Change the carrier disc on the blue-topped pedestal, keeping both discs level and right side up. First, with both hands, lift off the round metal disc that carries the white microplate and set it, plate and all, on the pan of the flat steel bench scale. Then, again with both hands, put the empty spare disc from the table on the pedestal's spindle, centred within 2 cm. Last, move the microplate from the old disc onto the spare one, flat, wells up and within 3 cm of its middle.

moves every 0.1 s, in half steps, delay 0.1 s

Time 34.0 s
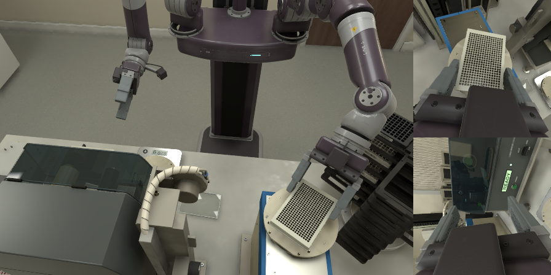C551 R441649395484524404473592528094e458569465 L551645319451567444425500566085e578588419

hold
L498504500
L498508499
L498512499
L498510500
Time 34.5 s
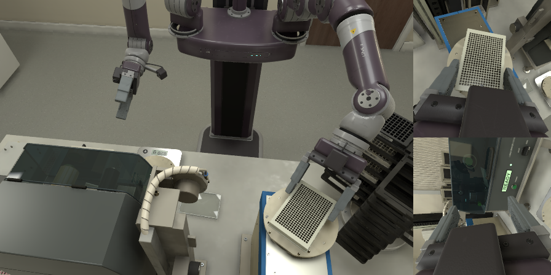C551 R441649395484524404473592528094e458569465 L551647318451567444425500566085e578589418

L499510502
L501510504
L501510504
L500508502
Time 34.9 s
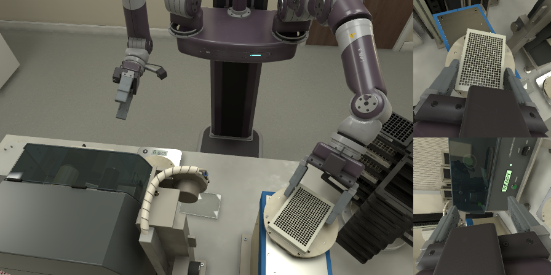C551 R441649395484524404473592528094e458569465 L551649318451567444425500566085e578590417

L500504502
hold
hold
L500500502500500502514
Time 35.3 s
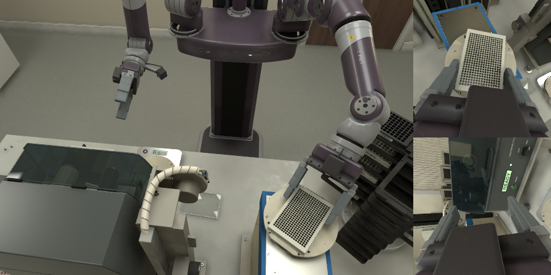C551 R441649395484524404473592528094e458569465 L551650318451567444425501566085e578590417

hold
hold
hold
hold
L501498504
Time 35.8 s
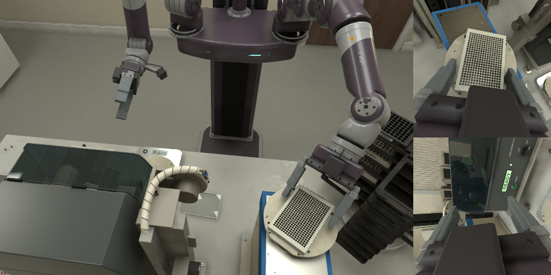C551 R441649395484524404473592528094e458569465 L551650318451567444425500566094e578591417

L501488504
L501470504
L504454516
L508450533
L515448554
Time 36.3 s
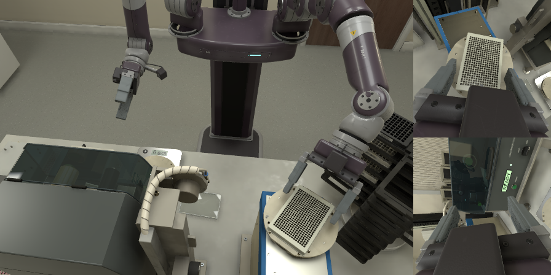C551 R441649395484525404473592528094e458569465 L551644320451567444425500566094e578584420

L521450571
L523452579
L520458577
L517464564
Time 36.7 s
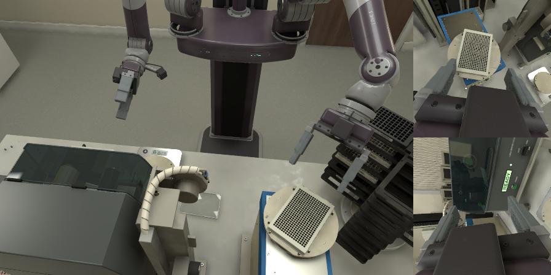C551 R441649395484524404473592528094e458569465 L555634333451566444425500566094e580569433

L514474550
L508482533
hold
hold
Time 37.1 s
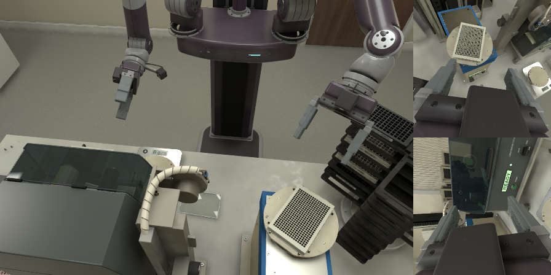C551 R441649395484524404473592528094e458569465 L558629342451566444425500566094e581564439

hold
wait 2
L501498504
L501496504
L501496504
